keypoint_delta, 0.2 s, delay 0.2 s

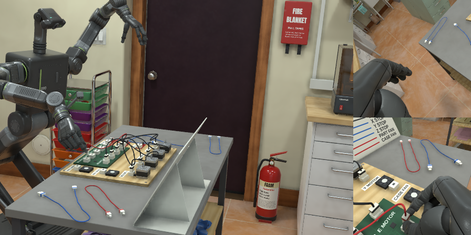R -313 569 1673, 61 79 0, 2 -1 -100, 1, tips 13 35 124, 16 58 126, 7 45 66, -10 41 59, -21 41 53. L -214 237 2422, 0 100 0, -88 0 48, 96, tips 15 12 123, 21 -106 124, 4 -106 125, -13 -107 122, -28 -104 102. Base. Camera 1498, 1 25 97, 100 -5 0

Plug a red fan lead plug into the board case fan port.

R499506504500500487498501496t502506499i500495499m500500500r500500500l500500500 L500500500500500500500500500 B500500500
